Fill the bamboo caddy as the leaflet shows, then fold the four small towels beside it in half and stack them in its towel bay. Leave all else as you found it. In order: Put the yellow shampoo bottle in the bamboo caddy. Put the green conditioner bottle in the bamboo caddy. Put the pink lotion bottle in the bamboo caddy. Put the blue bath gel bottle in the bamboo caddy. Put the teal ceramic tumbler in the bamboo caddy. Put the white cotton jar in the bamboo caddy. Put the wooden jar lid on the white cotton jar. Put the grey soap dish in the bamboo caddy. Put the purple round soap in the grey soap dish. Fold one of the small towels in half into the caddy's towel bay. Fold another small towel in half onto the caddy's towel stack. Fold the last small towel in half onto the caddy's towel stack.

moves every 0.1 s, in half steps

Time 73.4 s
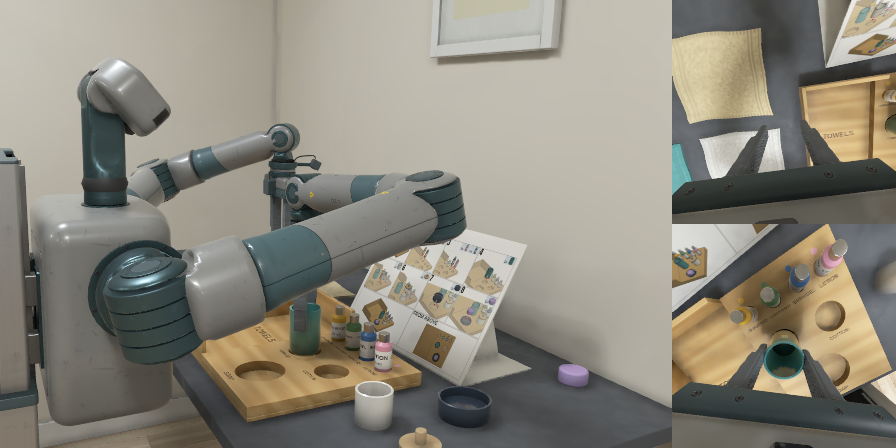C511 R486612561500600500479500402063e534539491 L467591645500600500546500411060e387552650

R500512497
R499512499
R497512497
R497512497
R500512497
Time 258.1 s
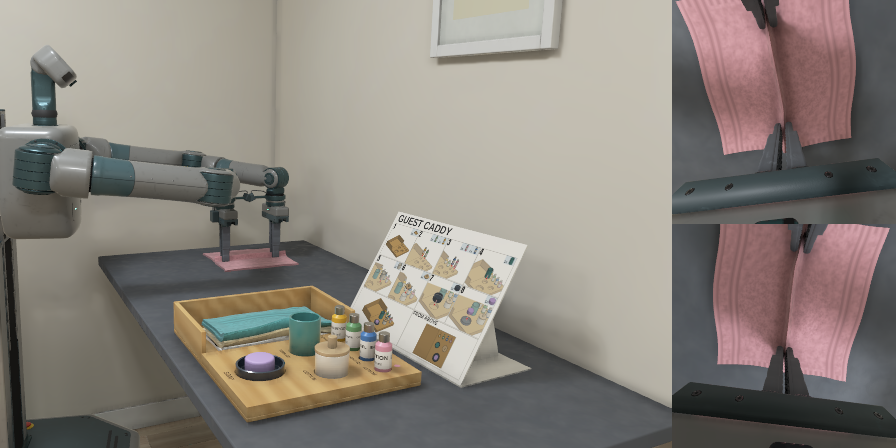C511 R412632768500600501546501411004e417559683 L451632788500600499454501589007e373559823

hold
hold
hold
R498504496
hold
hold
R498506496
hold
hold
hold
R498504496
hold
R498506496
hold
hold
R498504496
hold
hold
R498506496
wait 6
L497506497
hold
R498504496 L497504497
hold
R498506496
hold
hold
L499506499
hold
hold
R498498496 L497498497
R498490496 L497490497501500501500
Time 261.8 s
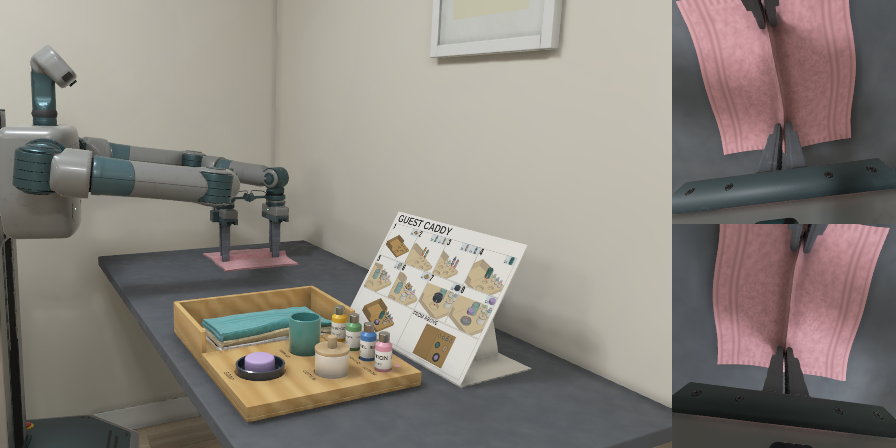C511 R412631768500600500546500411004e417559683 L451631788500600499454501589007e373559823

R498474496 L497474497
R498456496 L499456499
R498432496 L500430497
R498414496 L497416497500500500495
R497406494 L497406494
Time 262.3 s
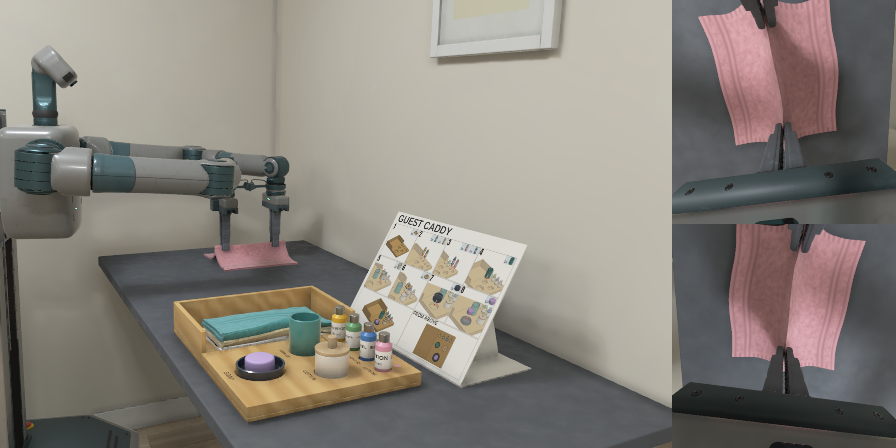C511 R412622768500600500546500411004e417553683 L451622788500600500454500589004e373554824

R497402494 L497402494
R494402492 L495402490e508448494
R493402487 L493402487501500501500
R490404482 L490402482
R485408475499498501500 L485406475
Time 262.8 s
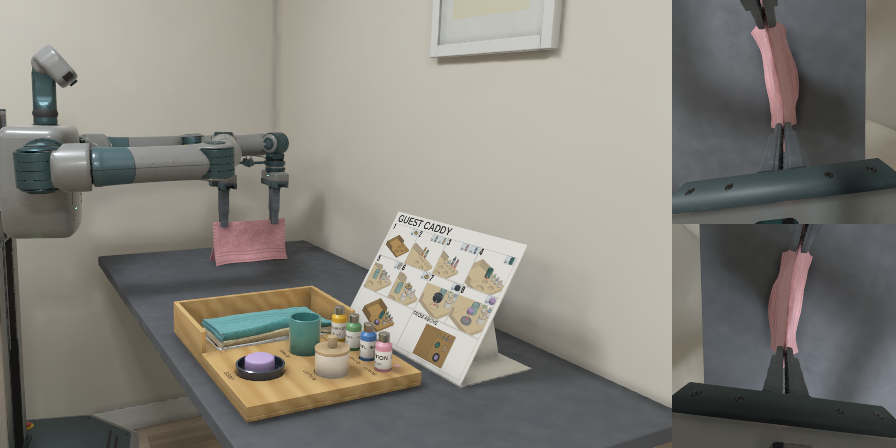C511 R411601766500600500545500411004e418541682 L450601786500600500454500589004e374543823

R476416464 L476416464
R468428450499496501500 L466426454500498500500
R457444437500494500500 L455444443500494500500
R453456428500492500500 L447456436500492500500e497476500
R447468422499492501500 L443470432501492501500
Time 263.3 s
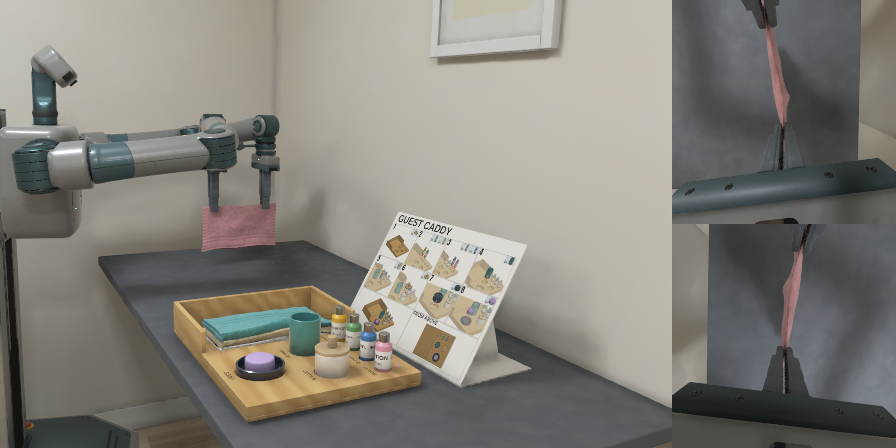C511 R404588755500600501549500413004e420533674 L442588776500600500452500587004e373537823

R446476421499492501500 L440476429501492501500
R445480418499492501500 L440480429
R445482418499492501500 L439482428499492501500
R445482418499492501500 L439482428499492501500e501472493
R445482418499492501500e507476446 L437482430499492501500e501460490
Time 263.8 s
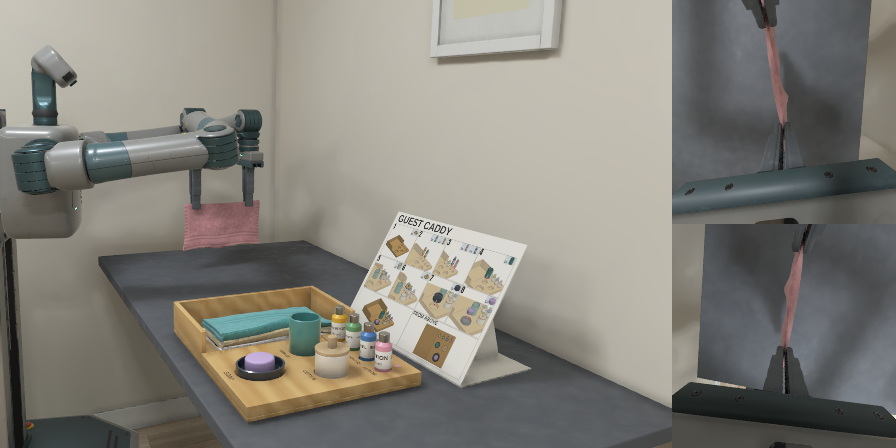C511 R393584739500600500553500415004e423531662 L430584762500600501447499585004e373533823

R445482418499492501500e503458442 L437480430500492500500
R446480421499492501500e501458443 L439482431500492500500
R451482429e501470449 L446484438
R459486442499494501500 L456486447499494501500
R471490458 L468490461
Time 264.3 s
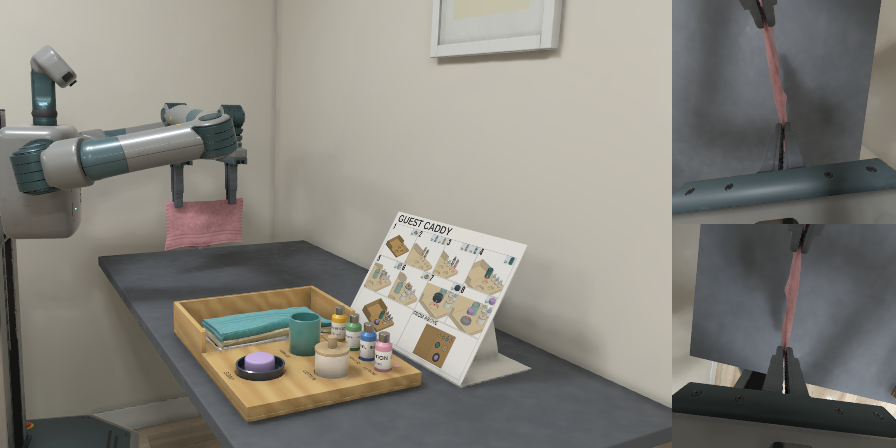C511 R383581725500600500557500418004e423523652 L419581750500600501443500583004e374527820

R479494472 L478492474
hold
R494498492
hold
R497498497
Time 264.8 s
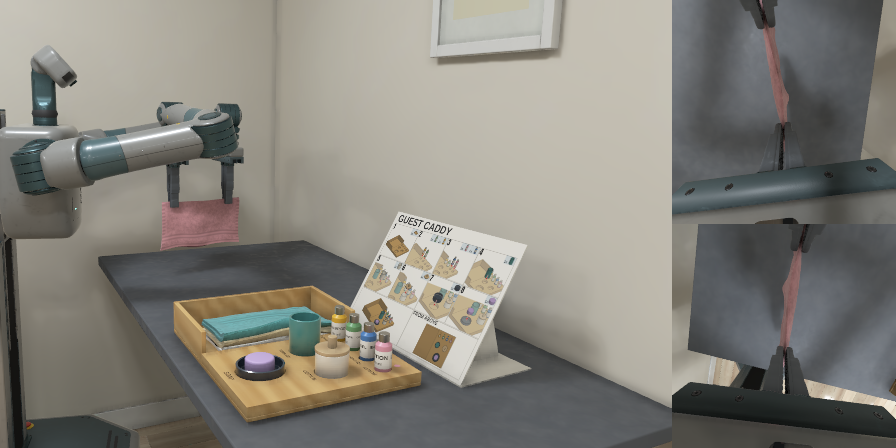C511 R381580722500600500557500418004e423522650 L417580747500600500443500582004e375526819

hold
hold
hold
hold
hold
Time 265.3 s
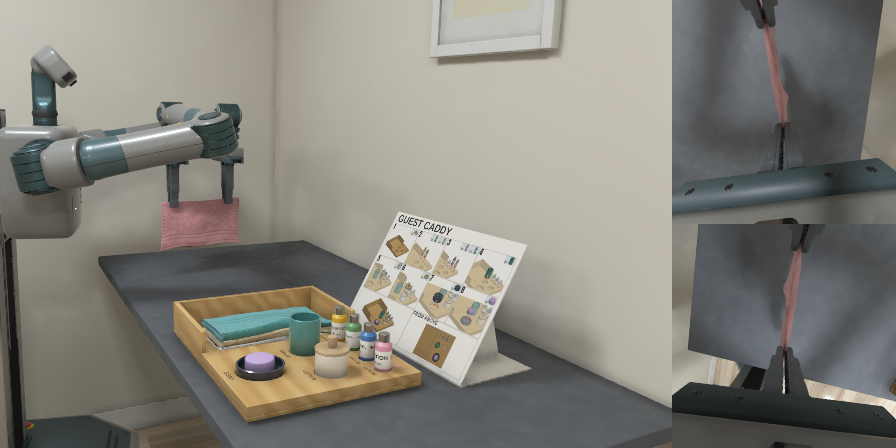C511 R381580722500600500557500418004e423522650 L417580747500600500443500582004e375526819

hold
hold
B501497499
B502490498
L500500497 B505480496
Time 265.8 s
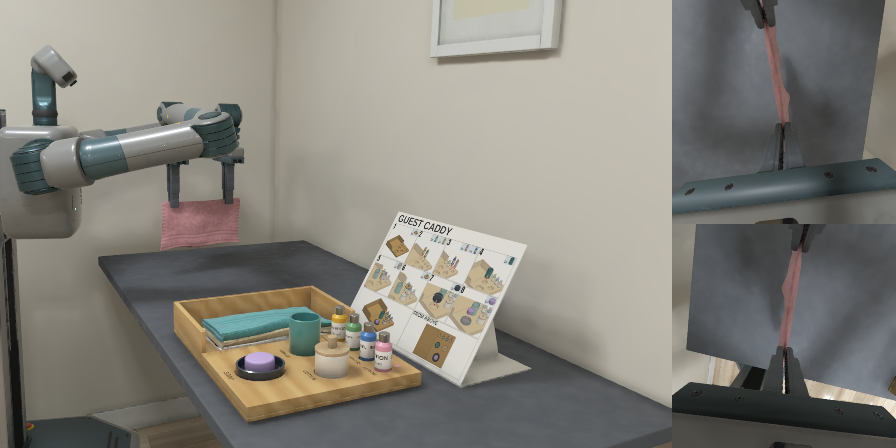C511 R382580720500600499557499418004e424522648 L418580746500600500443500582004e376526817

L501500493503498500500 B508470494
B510461492
B512453491
B513446489
B515440488
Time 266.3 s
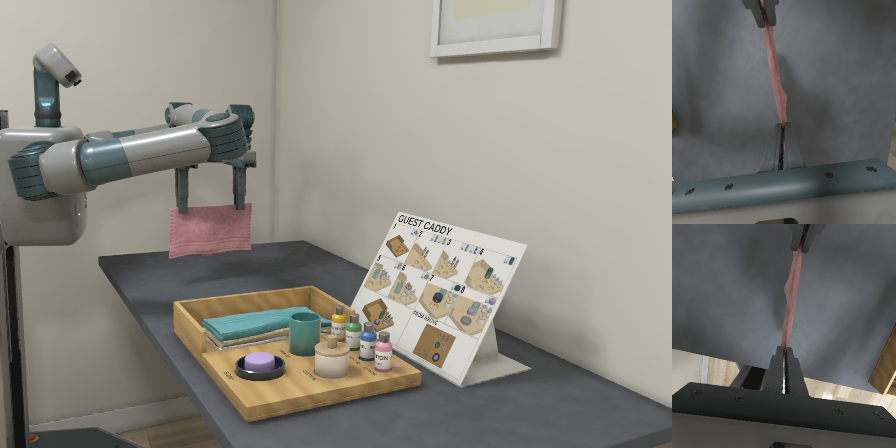C511 R393580698500600500555500416004e433523624 L430581723500600501445499584004e390526795

B516435487
B516432487
B516431486
B516432486
B516434486
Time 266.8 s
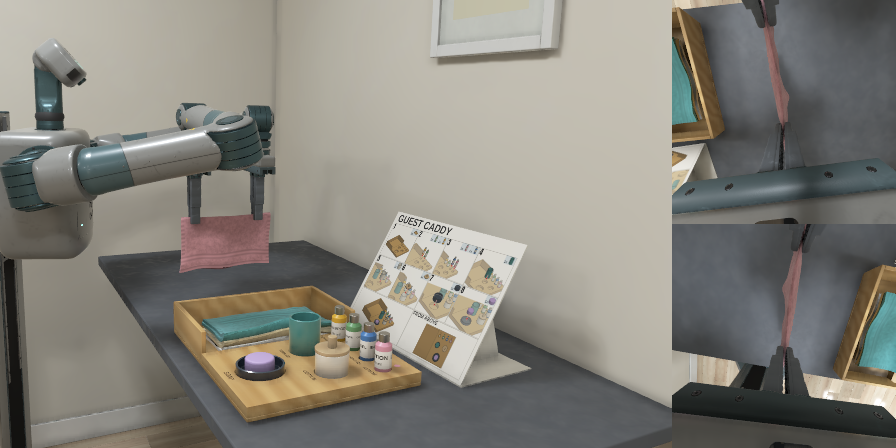C511 R409580661500600500551500414004e445522586 L447581683500600501449499586004e411526758

B515437487
B515442488
B513449489
B511456491
B509464493
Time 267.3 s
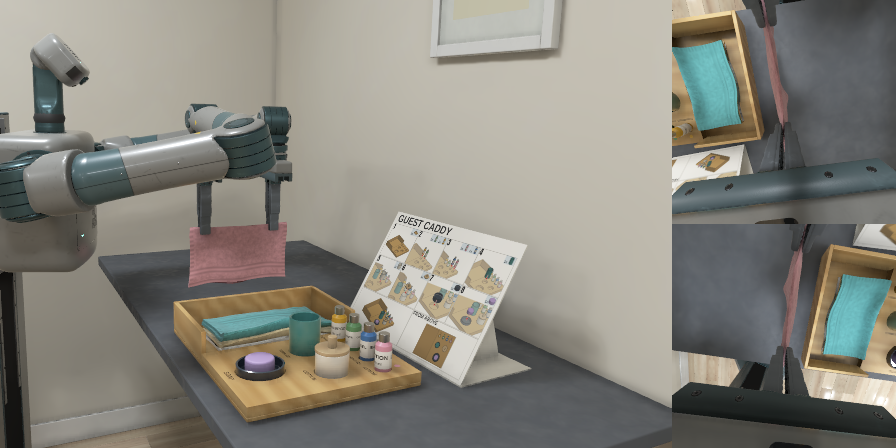C511 R423580627500600500547500412004e454522552 L461581647500600501453499588004e427526726

B507474495
B504484496
R497498506
hold
hold
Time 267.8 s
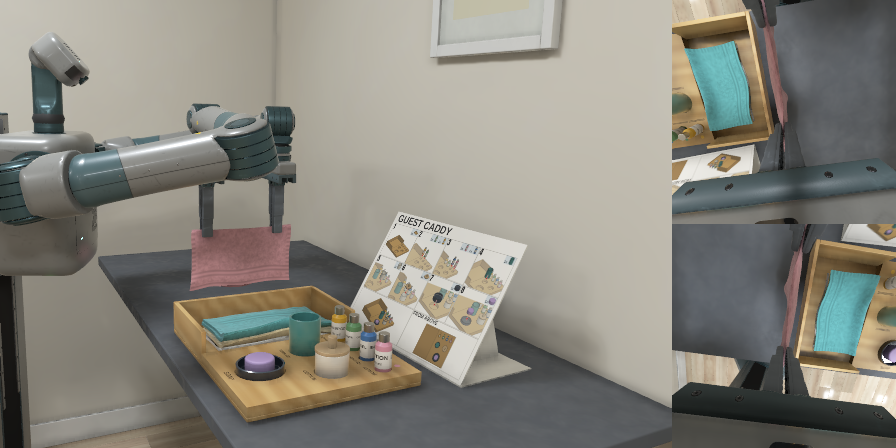C511 R425580621500600500546500411004e457522544 L464581641500600501454499589004e432526718

hold
hold
hold
L499498499500502500500
hold
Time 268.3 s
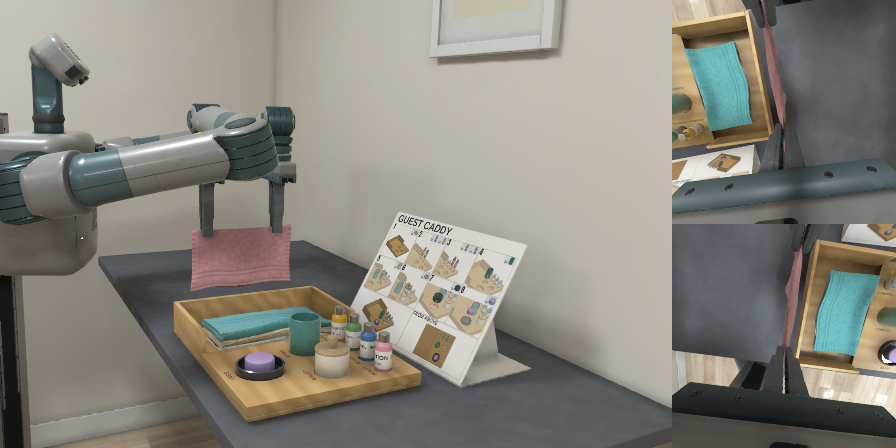C511 R425580621500600500546500411004e457522544 L464581641500600501454499589004e432526718

hold
hold
hold
hold
hold
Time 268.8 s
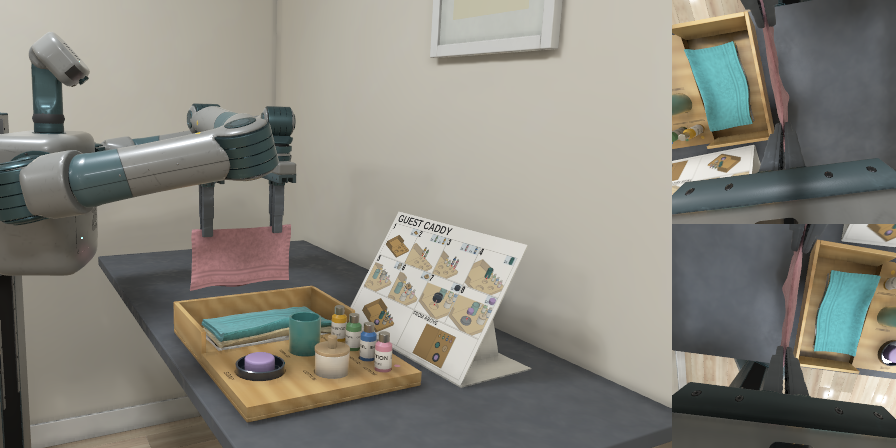C511 R425580621500600500546500411004e457522544 L464581641500600501454499589004e432526718

hold
hold
hold
hold
hold
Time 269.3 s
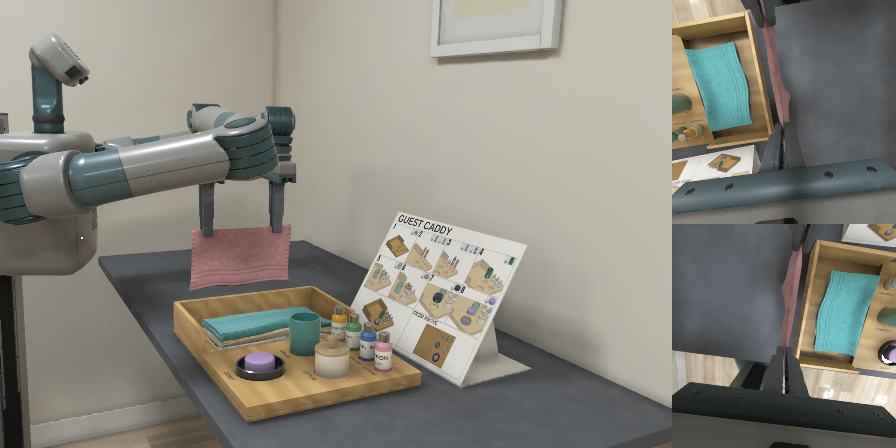C511 R425580621500600500546500411004e457522544 L464581641500600501454499589004e432526718

hold
hold
hold
hold
hold
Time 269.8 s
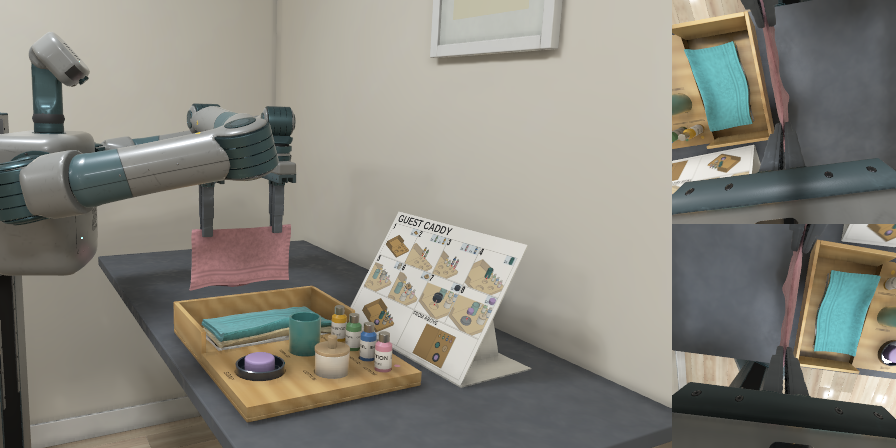C511 R425580621500600500546500411004e457522544 L464581641500600501454499589004e432526718

hold
hold
hold
hold
R498498496 L498498496
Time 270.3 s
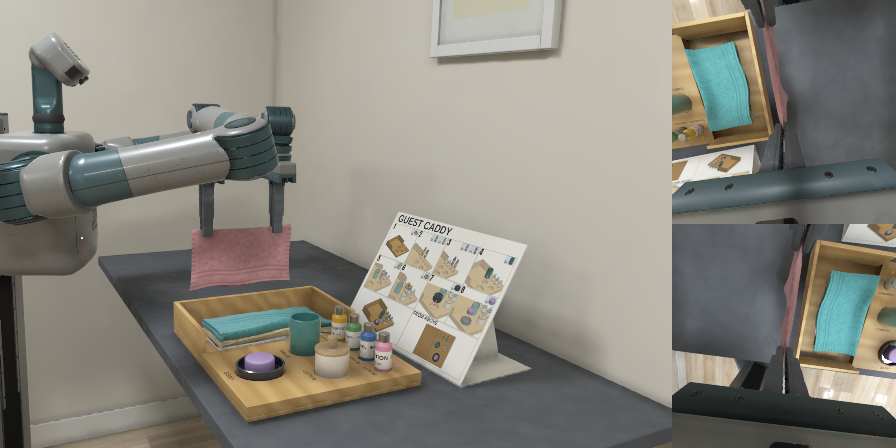C511 R425580621500600500546500411004e457522544 L464581641500600501454499589004e432526718

R501498493 L501498493
R504498484 L504498484
R508498477 L508498477
R512498467 L512496467
R515498461 L516496460
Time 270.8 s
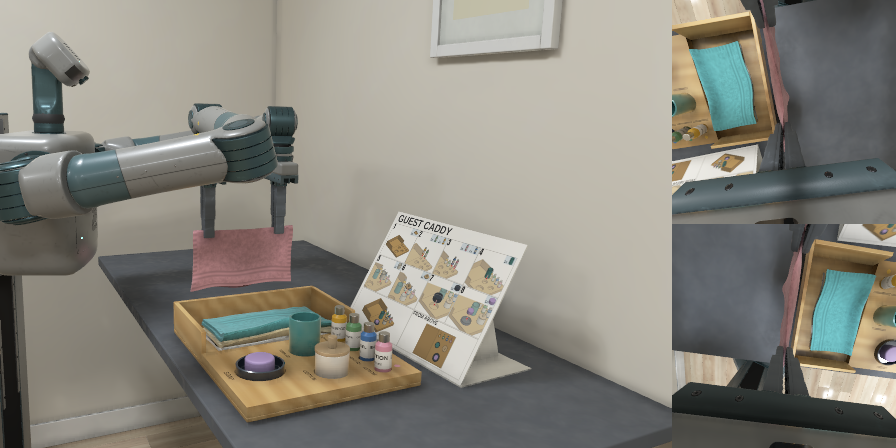C511 R427580617500600500546500411004e457523540 L465581637499600501454499589004e433526715

R517498456 L517496456
R516498454 L517496453
R517498453 L517496453499500499500
R516500454500502500500 L519498454
R517506456 L519504457
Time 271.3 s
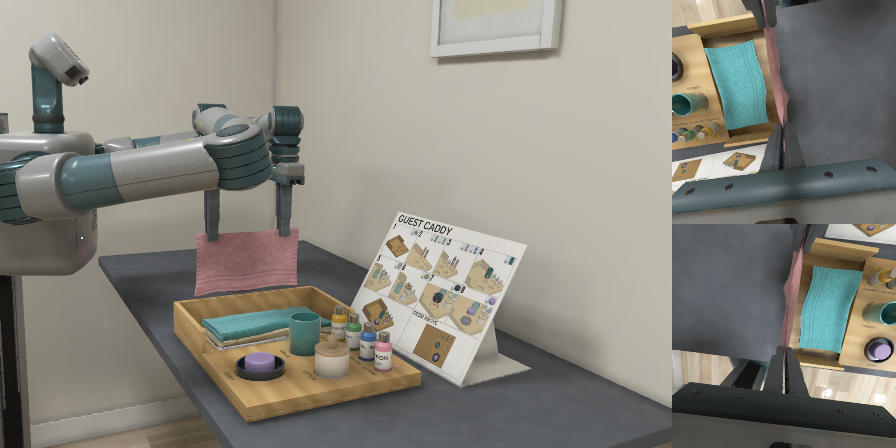C511 R430580608500600500546500411004e456525530 L470580628500600500454500589004e437526706

R516514460 L517514459
R515524464 L515524464
R512532470 L513532469
R512536473e495528465 L512536473e512518473
R512538473 L512536473
